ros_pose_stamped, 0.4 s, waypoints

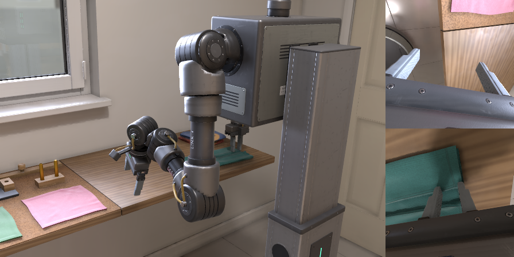R 537 -382 26, 0 0 -100, -5 -100 0, 30. L 375 279 112, 37 -4 -93, 89 -25 37, 107. Base. Camera -706 937 697, 73 -61 -31, -64 -77 3
right_pose: {position: {x: 0.5374, y: -0.3825, z: 0.0260}, orientation: {x: 1.000, y: -0.024, z: -0.001, w: 0.000}}
right_gripper: {position: 0.0304}
left_pose: {position: {x: 0.3750, y: 0.2794, z: 0.1115}, orientation: {x: 0.778, y: 0.598, z: 0.140, w: 0.131}}
left_gripper: {position: 0.1074}
base: {forward: 0.0000, left: 0.0000, turn_left: 0.000}

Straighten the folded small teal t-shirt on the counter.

right_pose: {position: {x: 0.5371, y: -0.3826, z: 0.0177}, orientation: {x: 1.000, y: -0.024, z: -0.001, w: 0.000}}
base: {forward: -0.0002, left: 0.0000, turn_left: 0.000}
